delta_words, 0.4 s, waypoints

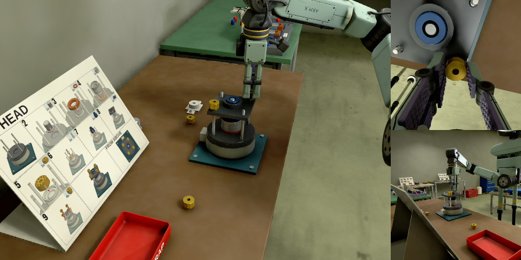R 148 458 901, -1 100 0, 7 0 100, 26. Base. Camera 643, 0 55 84, 100 1 0

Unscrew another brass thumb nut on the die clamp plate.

R down 1 near 1 tipaway 0 open 10 B500500500
